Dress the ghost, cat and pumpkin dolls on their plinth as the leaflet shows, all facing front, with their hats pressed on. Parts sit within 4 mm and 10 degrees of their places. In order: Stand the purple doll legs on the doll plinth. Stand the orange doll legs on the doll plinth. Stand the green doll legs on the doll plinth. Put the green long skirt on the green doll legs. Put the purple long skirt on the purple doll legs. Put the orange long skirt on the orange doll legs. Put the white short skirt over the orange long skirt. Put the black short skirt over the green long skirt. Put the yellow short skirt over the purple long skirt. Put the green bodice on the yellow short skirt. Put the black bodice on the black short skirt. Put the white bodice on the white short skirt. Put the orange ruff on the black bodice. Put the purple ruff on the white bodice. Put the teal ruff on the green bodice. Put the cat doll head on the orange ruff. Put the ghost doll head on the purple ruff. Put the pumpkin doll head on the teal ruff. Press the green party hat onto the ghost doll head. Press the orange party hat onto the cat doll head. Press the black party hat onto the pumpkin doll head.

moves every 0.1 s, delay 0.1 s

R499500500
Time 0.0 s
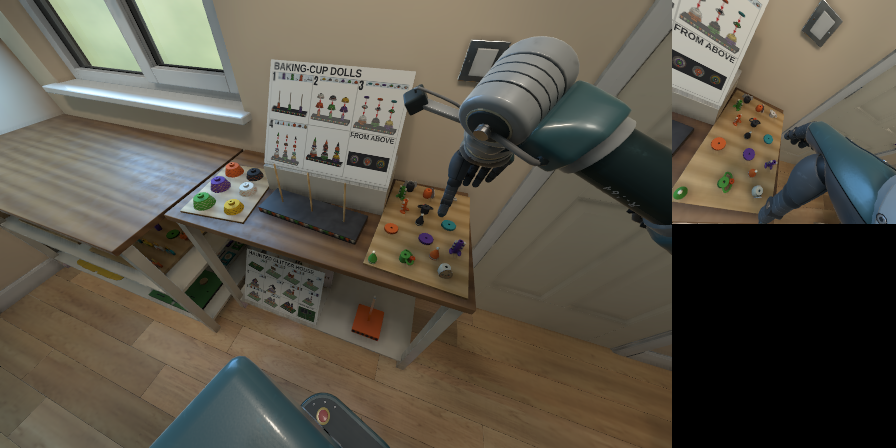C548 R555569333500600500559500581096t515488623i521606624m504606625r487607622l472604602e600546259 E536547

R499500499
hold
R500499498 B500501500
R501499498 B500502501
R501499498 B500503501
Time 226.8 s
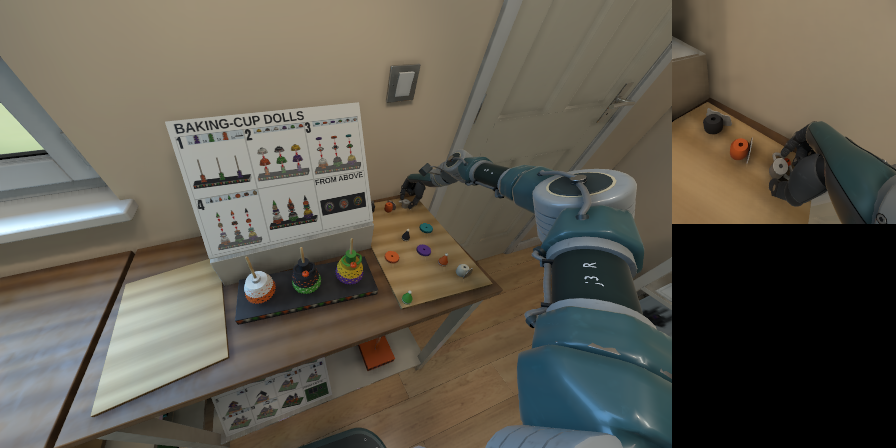C544 R562624409476597495468497595022t515521625i515573626m506544574r490540566l478539560e586553310 E486543

R499499498t500504500i499496500
Rt500506500i499494500
Rt500506500i500494500
Rt500505500i500493500
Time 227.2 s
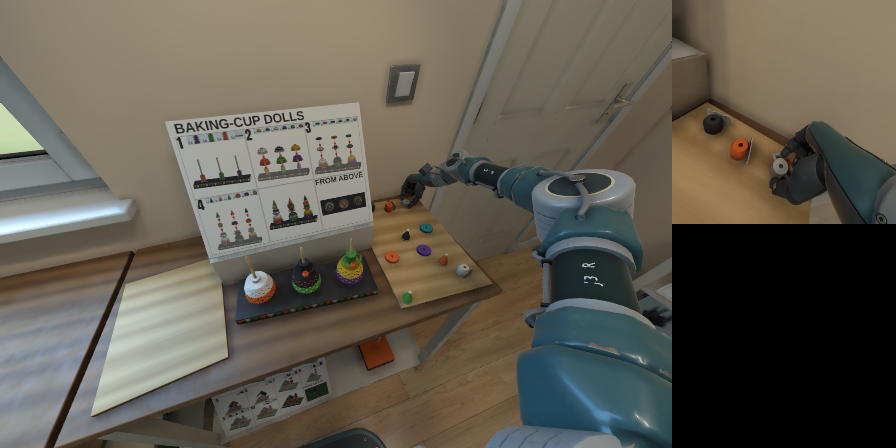C544 R562624409476597495468497595017t515525625i515570626m506544574r490540566l478539560e586553310 E486543

Rt500505500i500498500
Rt500505500
Rt500504498i501493498
Rt500504498i501490497m500500497r500500497l501500498
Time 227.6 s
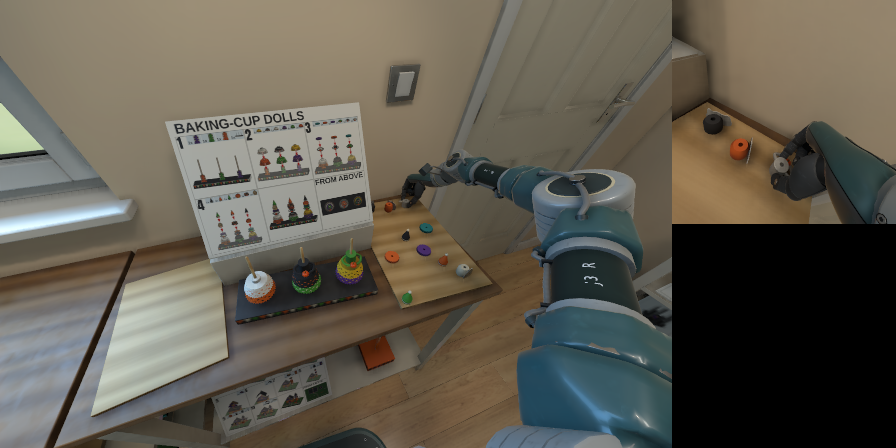C544 R562624409476597495468497595011t515529625i515567626m506544574r490540566l478539560e586553310 E486543

hold
Rt501507499i501493499m500500497r500500497l501500497
Rm500500497r500500497
Rm500500497l500500498
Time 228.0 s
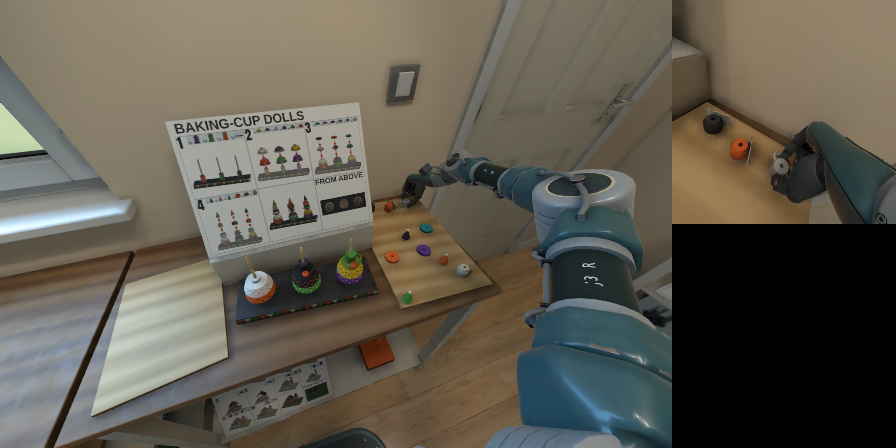C544 R562624409476597495468497595011t515528624i515563625m506544571r490540563l479539557e586553310 E486543

hold
Rm500500497r499501498l500501498
hold
R499498498
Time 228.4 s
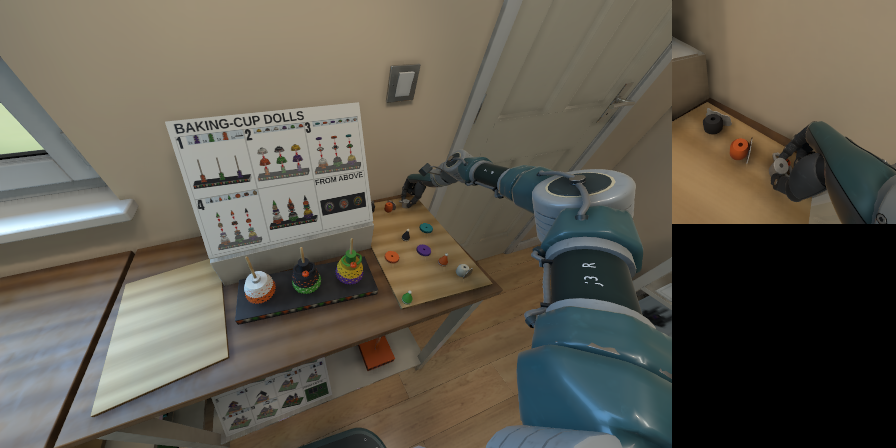C544 R562624409476597495468497595011t515528625i515564626m506544567r490541560l479540554e586553310 E486543

R499493499500498500500
R499486499500495500500
R498478497500491500500
R497472494501488500500
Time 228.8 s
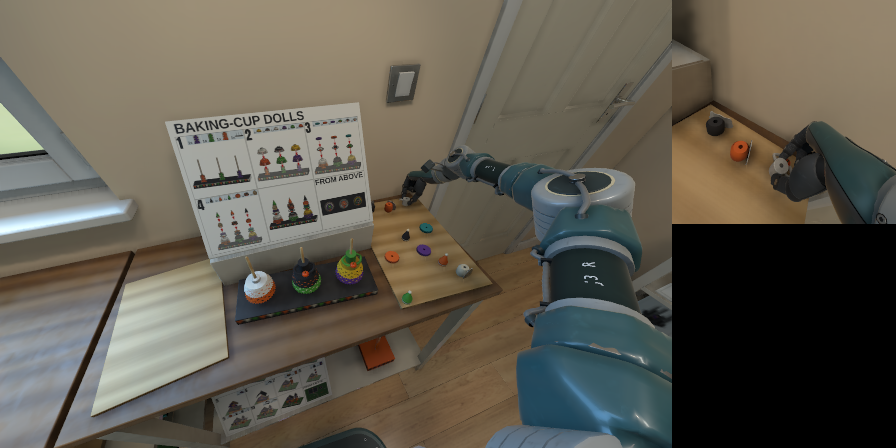C544 R562620409476597494464497593011t515528625i515564626m506544566r490541559l479541554e586553311 E486543

R496473489501485500500
R496477484500482500500
R496480481500481500500
R496480481500480500500
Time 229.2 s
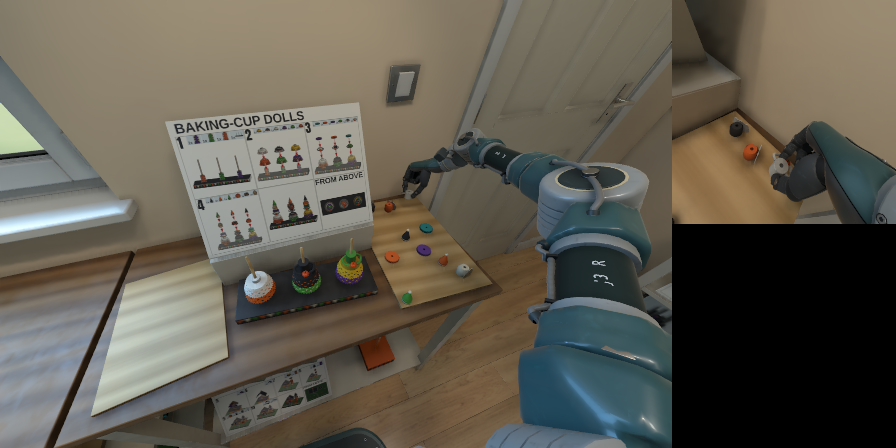C544 R561610404478597489443496582011t515528625i515564626m506544566r490541559l479541554e586551310 E486543

R495481480500480500500
R493483479500480500500
R494485477500481500500
R494486476500481500500
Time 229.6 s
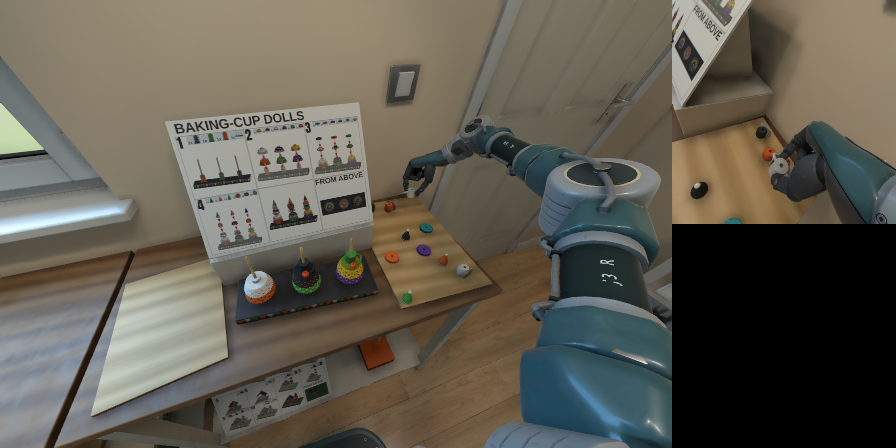C544 R559602396482597484422496562011t515528625i515564626m506544566r490541559l479541554e586549310 E486543

R494486475500481500500
R494486474500480500500
R494486474500480501500
R493487475500481501500
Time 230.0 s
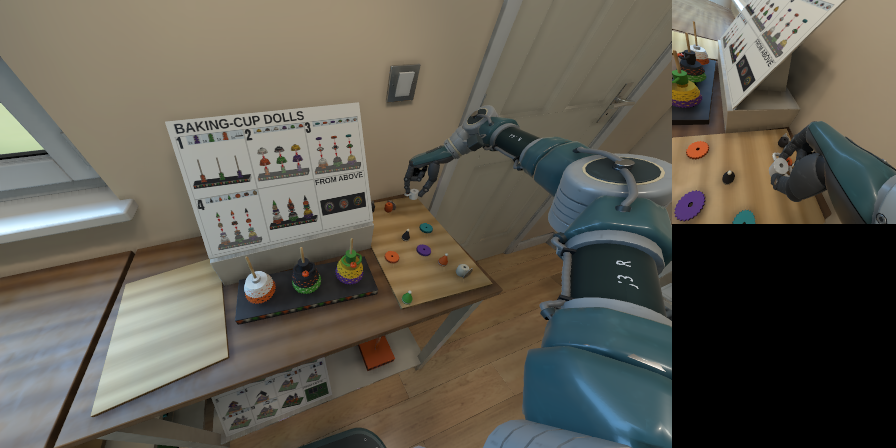C544 R558597386488597481407495537011t515528625i515564626m506544566r490541559l479541554e588546308 E486543

R493487475500481500500
R493486475500481500500
R492488476499481500500
R490489477499481500500
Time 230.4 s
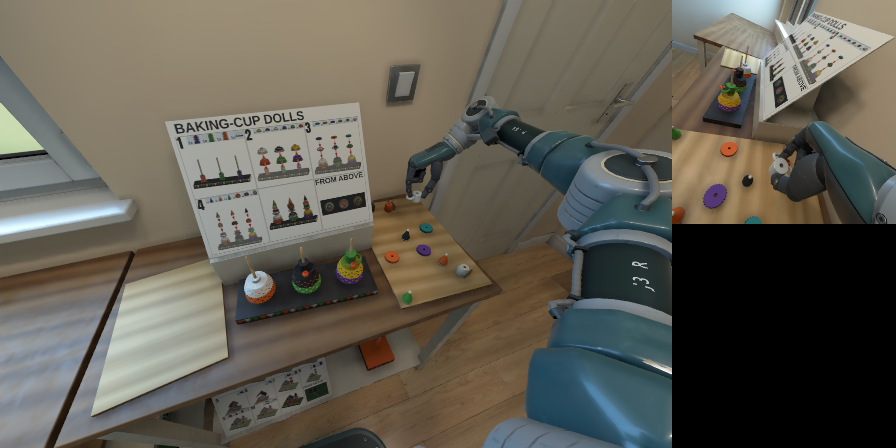C544 R555591376493597478401495509011t515528625i515564626m506544566r490541559l479541554e590544307 E486543

R488490478500480500500
R488491479500480501500
R487492479499481501500
R486492479499481500500
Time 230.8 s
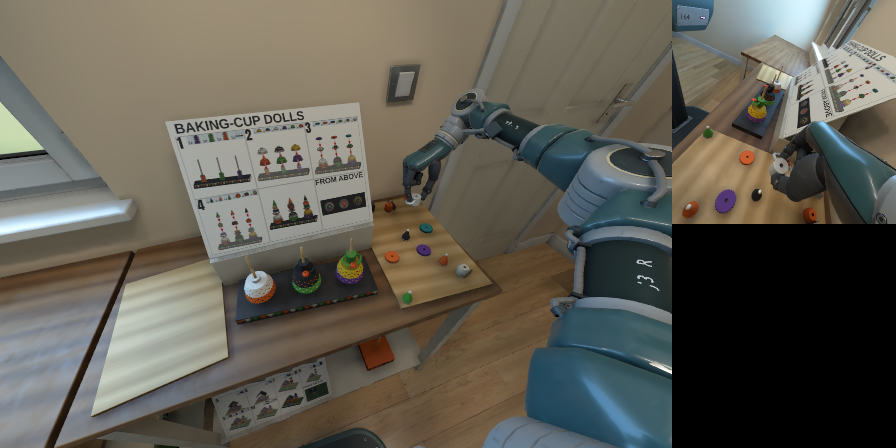C544 R551588367499597477402494480011t515528625i515564626m506544566r490541559l479541554e589542307 E486543

R487492479500481500500
R488491480500481500500
R489492481500481501500
R487493481500480501500
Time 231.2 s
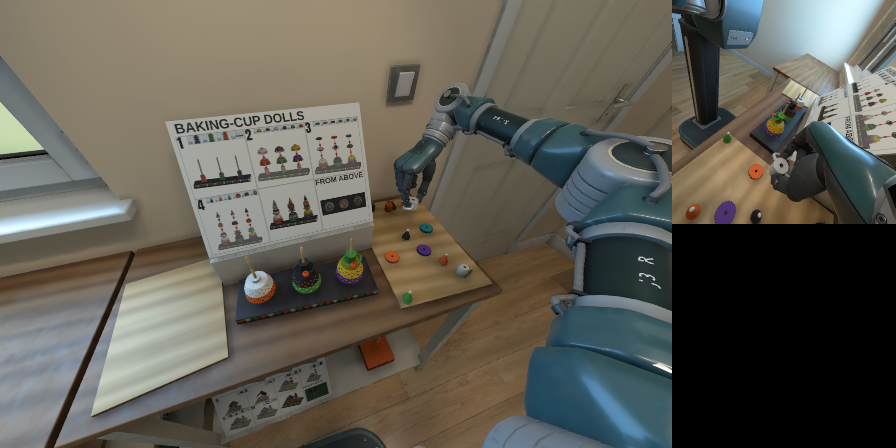C544 R546584359505597478412494453011t515529625i515564626m506544566r490541559l479541554e588541307 E486543

R485493482500480500500e490494505
R483493483500481500500e488493506
R481494485499481500500e487495507
R480496485499481500500e485496509
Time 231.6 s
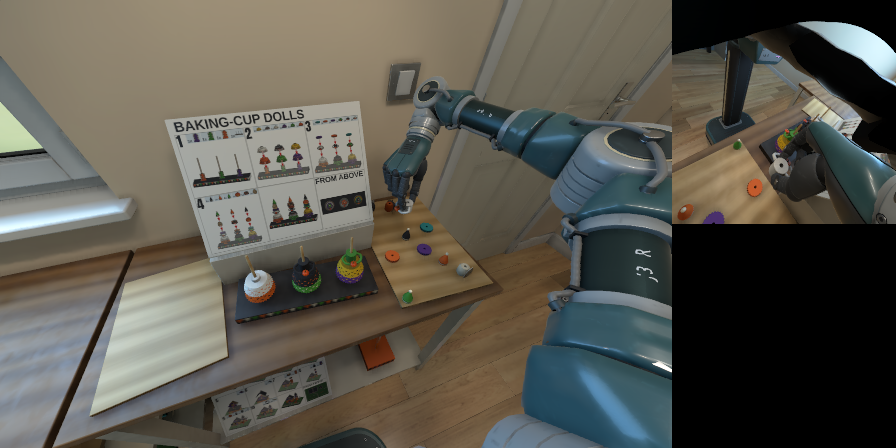C544 R540581352511597480429493430011t515529625i515564626m506544566r490541559l479541554e585537309 E486543

R478498486499481500500
R478498486500481500500
R478496486500481501500
R478496486499481501500e482490507
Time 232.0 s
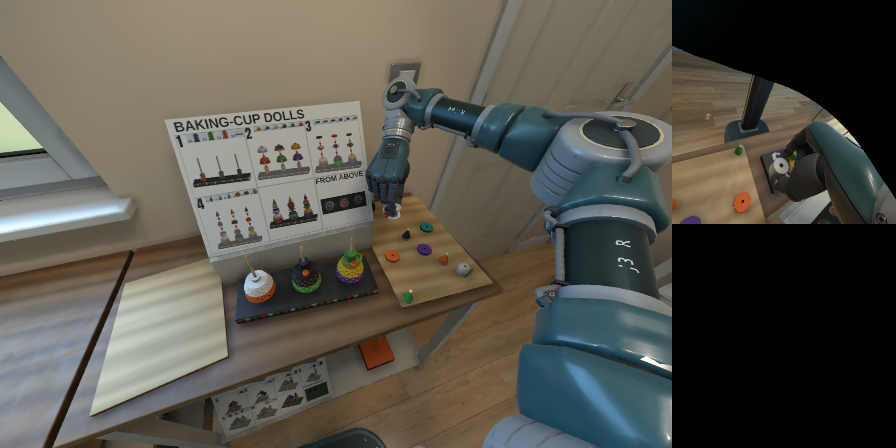C544 R531580347516597483452493413011t515529625i515564626m506544566r490541559l479541554e579535312 E486543

R478496485499481500500e479484505
R477496485500481500500e477482504
R477496485500481500500e477484503
R476497486500481501500e475485504
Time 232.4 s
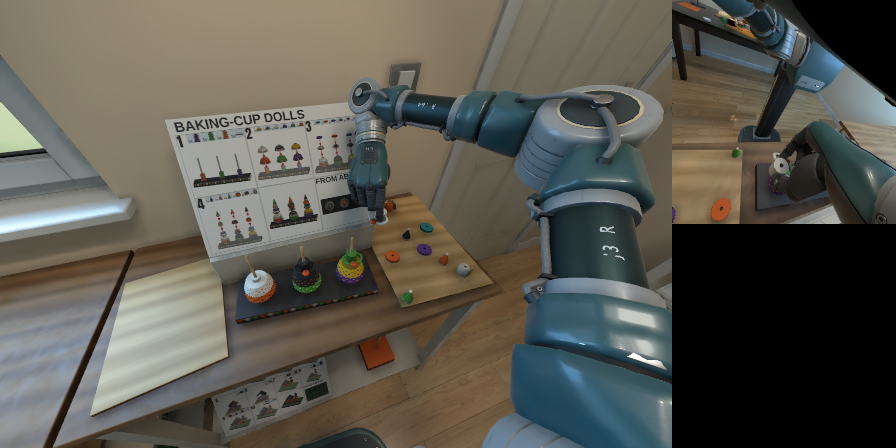C544 R522579341519597488478492403011t515529625i515564626m506544566r490541559l479541554e571530314 E486543

R470498486499481501500e470488505
R463499486499481500500e464491507
R459500486500480500500e460492507
R458500486500481500500e458491504
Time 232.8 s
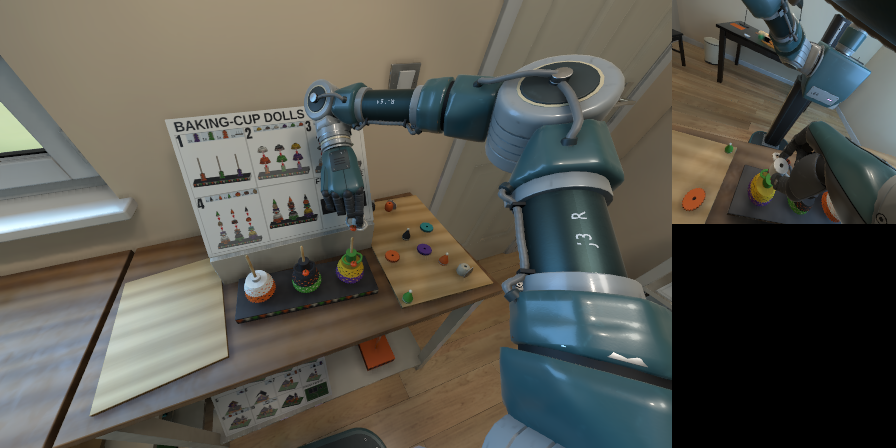C544 R509578336522597493507491401011t515529625i515564626m506544566r490541559l479541554e558524316 E486543

R458500485500481500500e456491501
R458500484500481501500t502507498r500501499e455491499
R458500484499481501500e453491496
R460500486499482500500e454492493
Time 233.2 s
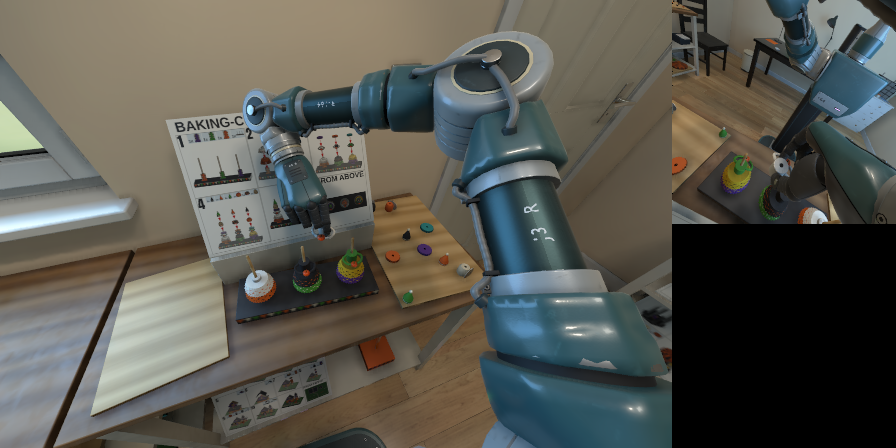C544 R491578330522597499535491407010t516529625i515564626m506544566r490541559l479541554e540520316 E486543

R474500491500489500500e470496494
hold
hold
hold
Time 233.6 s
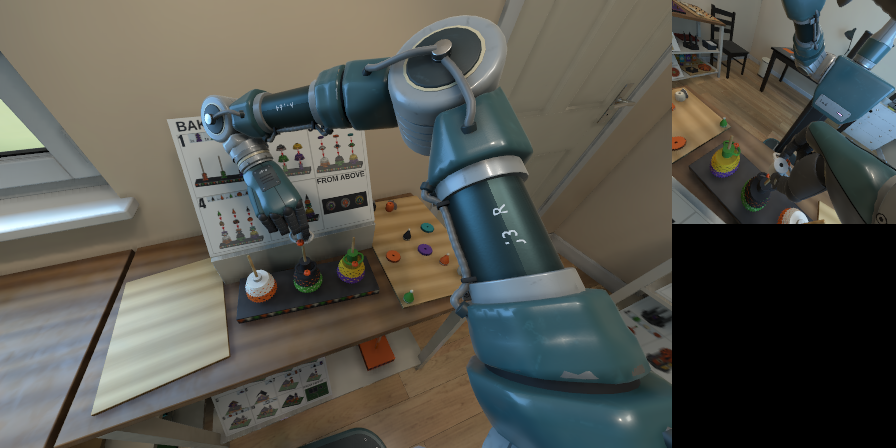C544 R483578327523597501547490412010t516529624i515564626m506544566r490542559l479541554e527517314 E486543

hold
hold
R480500493500493500500e477497494
R463501488500486500500e455494486
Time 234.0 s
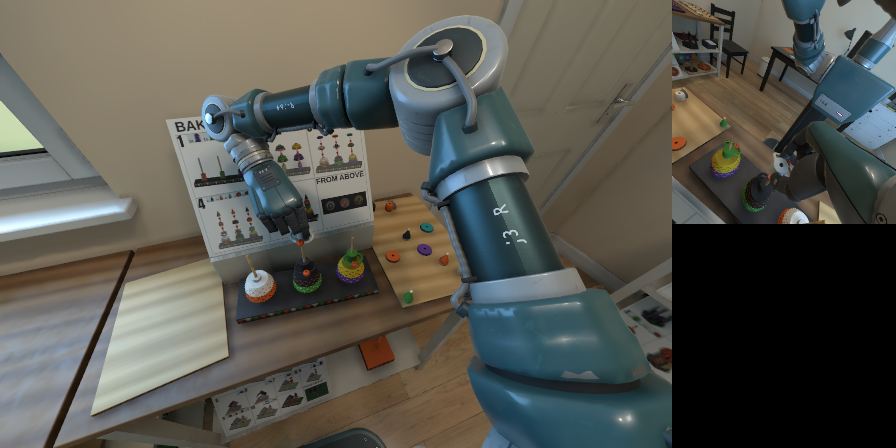C544 R482578327522598501548490413010t516529624i515564626m506544566r490542559l479541554e527517314 E486543

R456502486500484499500e449496482
R462504488500486500500e455499482
R469504491500489500500e461499482
R472503492501492500500t499507498e464500481
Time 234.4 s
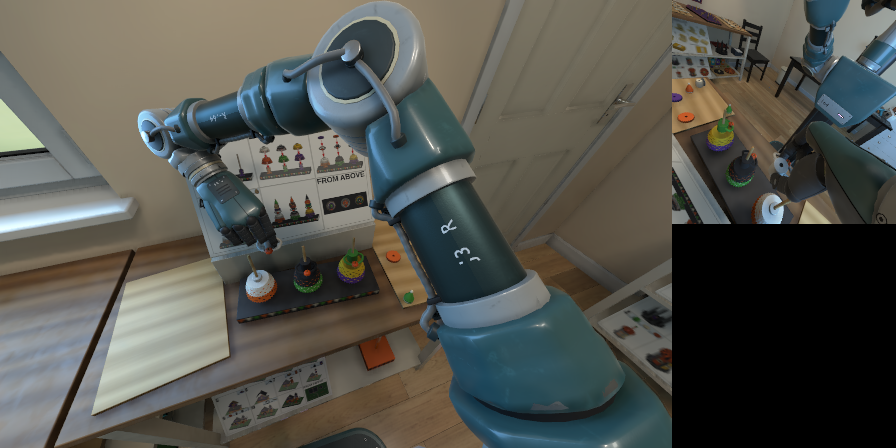C544 R466580323522597505566490425010t516529624i515564626m506544566r490542559l479541554e509515307 E486543

R476502493501495501500e470502482
R481503493500496501500e477504486
R490504496e487506495
R497505498e495506502
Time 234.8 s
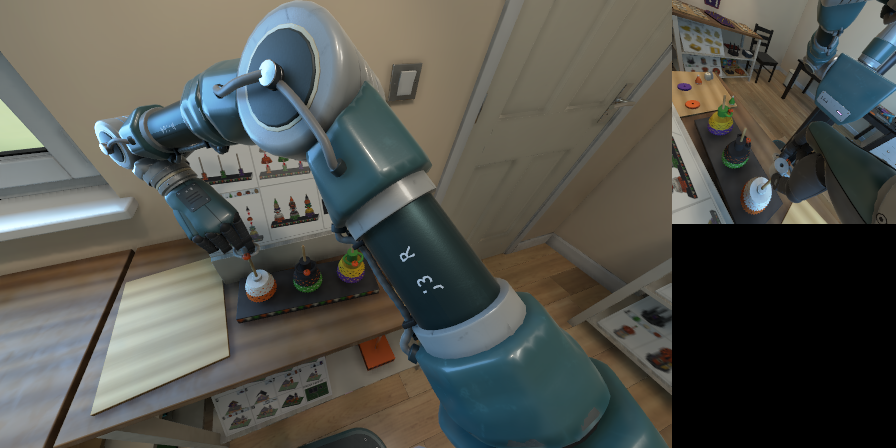C544 R456581320521597508571490430010t515529624i515564626m506544566r490542559l479541554e496515300 E486543

R500504499e499505504
hold
hold
hold
hold
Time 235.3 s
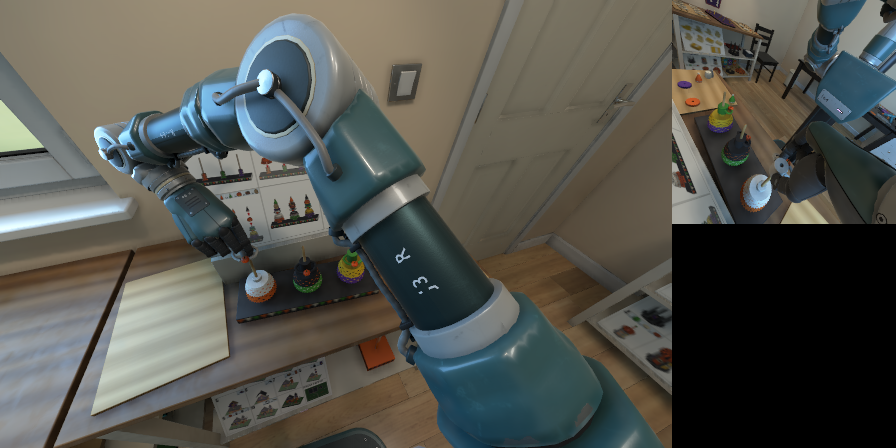C544 R456582320521598507571490430010t515529624i515564626m506544566r490542559l479541554e495516300 E486543

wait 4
R502500500
hold
hold
hold
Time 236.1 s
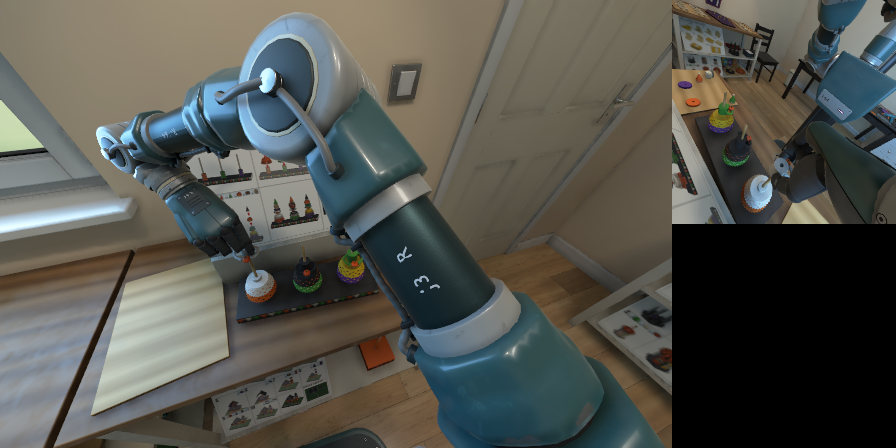C544 R456582321521598507571490430010t515529624i515564626m506544566r490542559l479541554e496516300 E486543

R500500498500500499500t502506499
R500501498499500499500
R499504499
R500505499499500500500
R500506499
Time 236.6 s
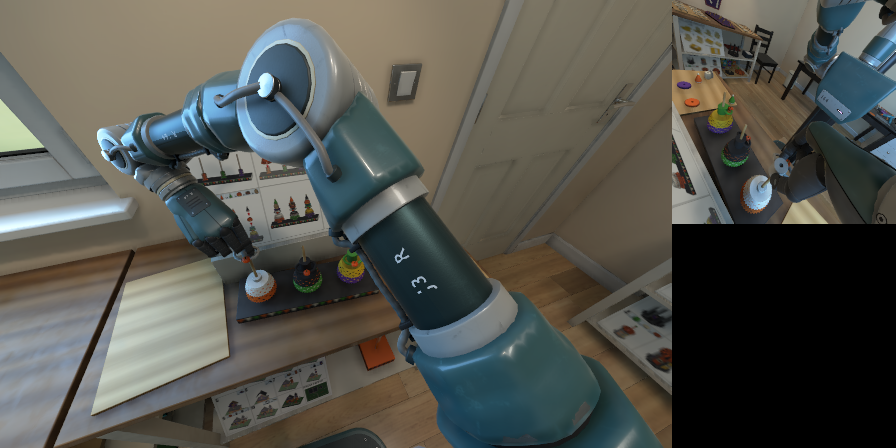C544 R456583320522597507571489431011t516528624i515564626m506544566r490542559l479541554e495517301 E486543

R500506499t499507498
R500507499e501508506
R500507499e503509508
R501507499e502509508
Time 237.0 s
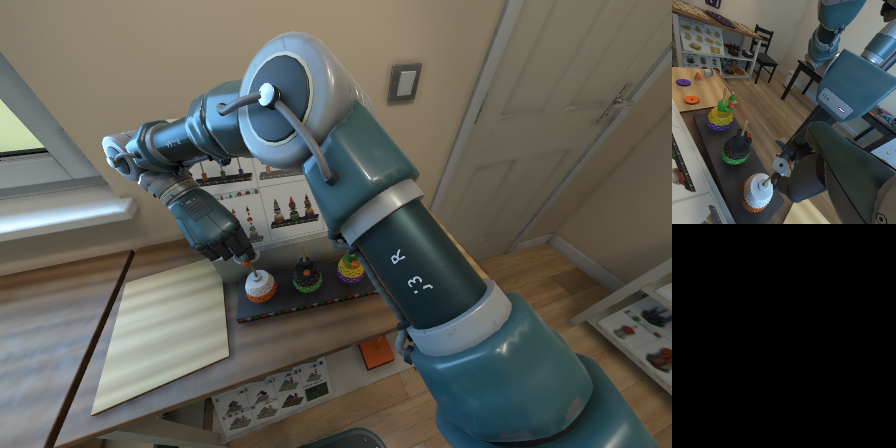C544 R456586320522597506571488431009t515529624i515564626m506544566r490542559l479541554e495519302 E486543

R500507499e502509506
R500506499e502509506
R501506499e502508506
R501505500e501507505
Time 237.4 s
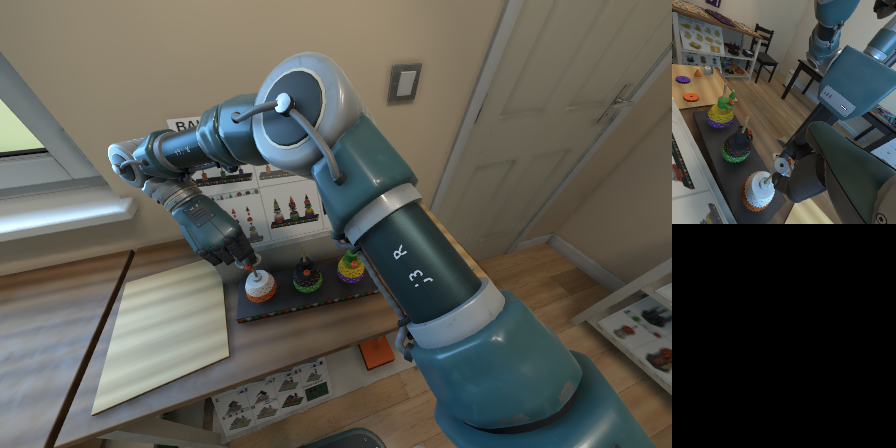C544 R456589320522597506571488431009t515530624i515564626m506544566r490542559l479541554e496523305 E486543

R500505500t502505499i501493498e500507504
Re500506503
hold
hold
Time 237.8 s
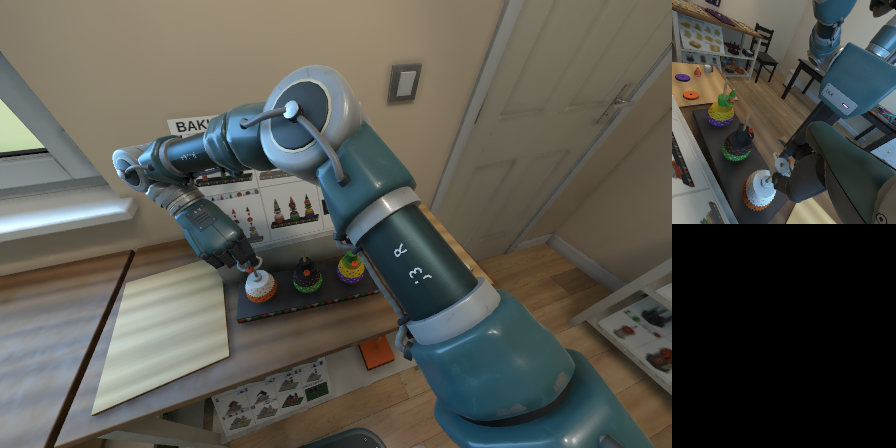C544 R456591320522597506571488431009t515530624i515564626m506544566r490542559l479541554e497525306 E486543

hold
hold
R500503499
R501506498e501508505
R501511498e503513508
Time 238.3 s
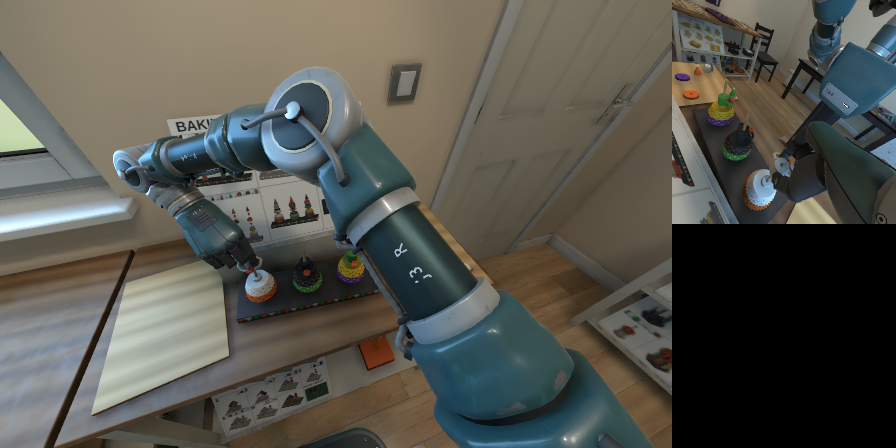C544 R456592320522597506571488431009t515530624i515564626m506544566r490542559l479541554e497525307 E486543

R500514499e503517509
R500514499e501516508
R500513499e501514506
R501511499e501513505
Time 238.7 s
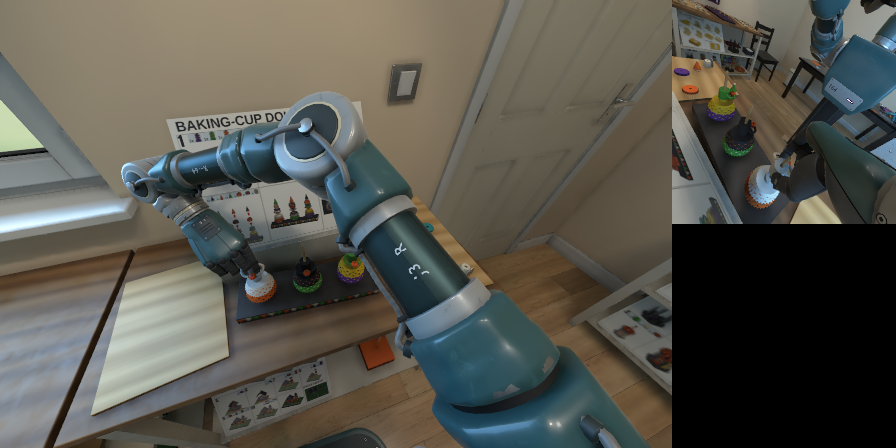C544 R456597320522597506571488431009t516530624i515563626m506544566r490542559l479541554e498531310 E486543

R501510500e501512505
R501508500e501510504
R501506500e501509504
R501505499e501508503
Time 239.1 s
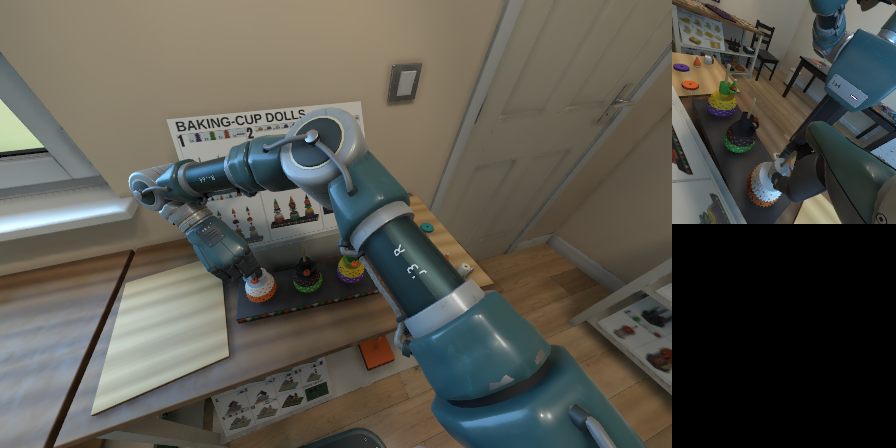C544 R456601320522597506571488431009t515530624i515563626m506544566r490542559l479541554e499535312 E486543

Re500505502
R500502499
Rt501504500i500495499
Rt500501500i500498500
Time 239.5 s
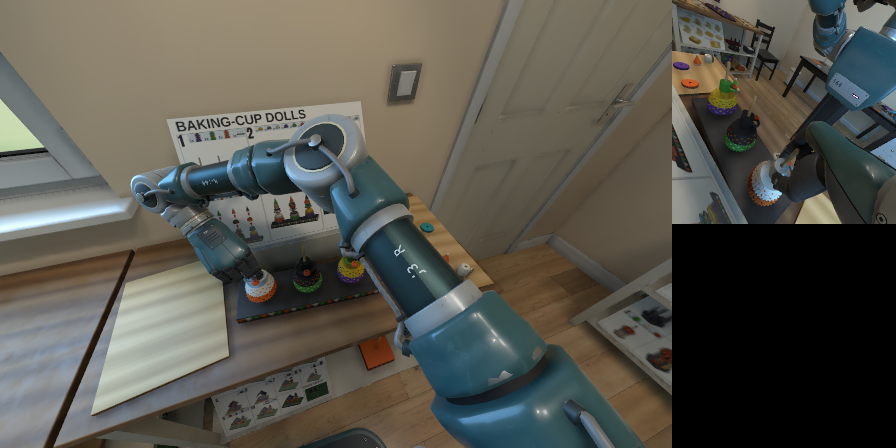C544 R456602320522597506571488431009t515530624i515563626m506544566r490542559l479541554e499537313 E486543

Rt500499500i500501500
Rt500499500i500501500
R501500499t500498500i500502500
Rt500497500i500503500
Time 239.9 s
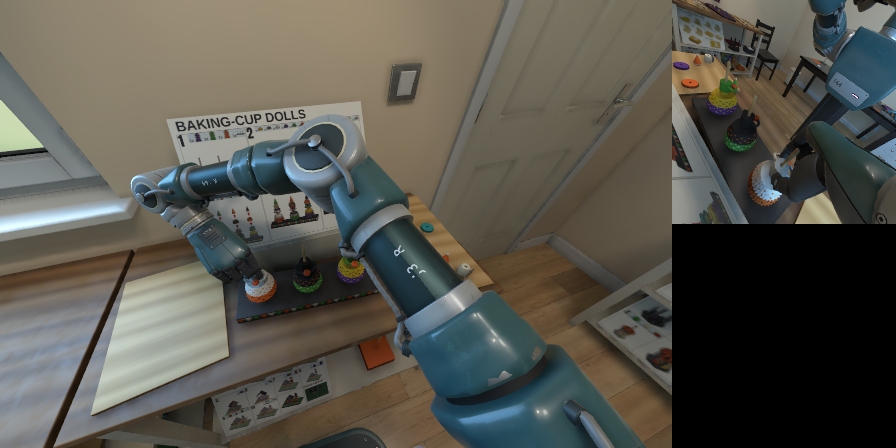C544 R456602320522597506571488431011t515528624i515564626m506544566r490542559l479541554e499537313 E486543

Rt500494500i500508500m500500501r500500501l500500501
Ri500510500m500500502r500500502l500499502
Ri499511500m500500502l500498503
Rt500498500i499511500m500500502r500500502l501498503
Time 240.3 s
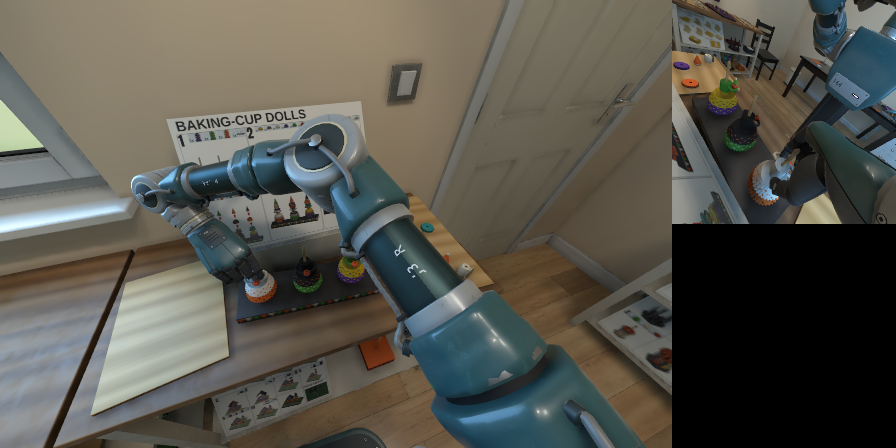C544 R456602320522597506571489431018t515523624i516567625m506544568r490541560l478540555e499537312 E486543

Ri499511501m500500502r500500502
Ri500504501m500500505r500500502l501500502
Ri500497500m500500505r500500502
Ri500495500r500500502
